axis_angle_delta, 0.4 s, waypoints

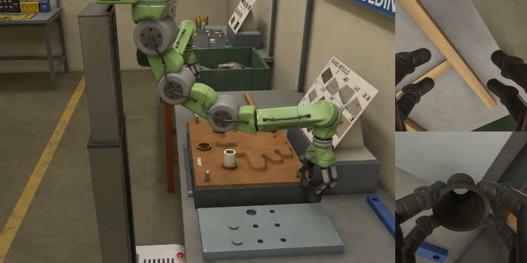R 583 -329 125, 0 -1 -100, -51 86 -1, 29, tips 19 -22 145, 18 23 145, -18 23 145, -18 -23 145. L 207 551 192, 0 0 -100, -80 59 0, 63, tips 18 39 146, 18 -40 146, -18 -39 146, -18 39 147. Base. Camera 116 -1481 891, 6 90 -43, 100 -7 0

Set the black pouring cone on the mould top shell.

right position: -4.3 4.5 5.6; rotation: 0.35 0.93 0.13 0.2; gripper: 1.4; thumb: -0.1 3.1 -1.6; index: 0.0 -4.4 -2.6; middle: 0.0 -4.5 -2.6; ring: 0.0 4.5 -2.6
left position: 0.0 0.0 0.0; gripper: 6.3; thumb: 0.0 0.0 0.0; index: 0.0 -0.1 0.0; middle: 0.0 0.0 0.0; ring: 0.0 0.1 0.0
base: 0.0 0.0 0.0
